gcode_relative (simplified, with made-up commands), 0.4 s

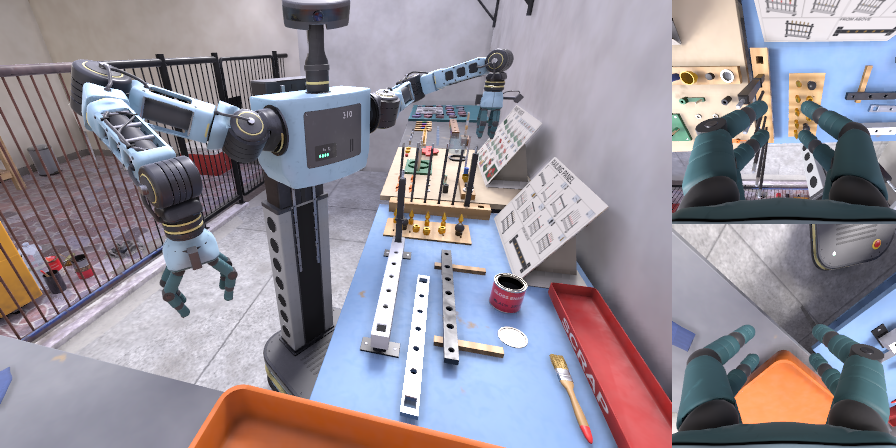R 271 -458 230, 0 0 -100, 18 98 0, 59, tips 19 -38 131, 19 37 131, -19 37 131, -19 -37 131. L 262 550 353, 0 -3 -100, 54 -84 2, 34, tips 19 25 131, 19 -25 131, -19 -25 131, -19 25 131. Base. Camera 784 -570 618, -67 57 -47, 66 75 -3

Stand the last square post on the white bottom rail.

T1 G91 G1 X-0.3 Y0.2 Z0.2 A0.0 B0.0 C0.0 S59.2
T2 G91 G1 X-21.9 Y41.7 Z-30.4 A0.3 B-0.4 C0.6 S33.4
